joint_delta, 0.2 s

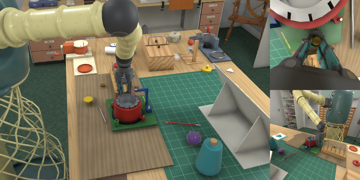R joints 108 38 39 118 -95 -49 23, 610 -192 68, 0 0 -100, -78 62 0, 26. Torso joints 846. Base. Camera 218 -1276 919, 31 75 -58, 92 -38 0

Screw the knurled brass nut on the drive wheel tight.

R496505506497500495619495 B500500500
